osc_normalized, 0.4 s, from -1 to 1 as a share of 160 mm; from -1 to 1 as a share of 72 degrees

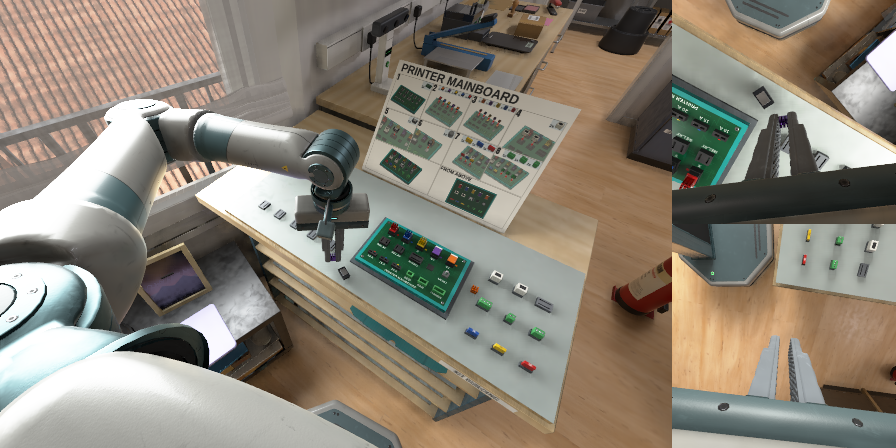R 343 -339 1088, 0 0 -100, 99 -16 0, 13. L 433 197 888, 0 0 -100, -49 87 0, 11. Base. Camera 122 34 1425, 56 28 -78, 45 -90 0

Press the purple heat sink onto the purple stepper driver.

[0.001, -0.002, -0.001, 0.000, 0.000, 0.000, 0.80, 0.307, -0.539, 0.167, -0.001, 0.005, -0.230, 1.00, 0.000, 0.000, 0.000]
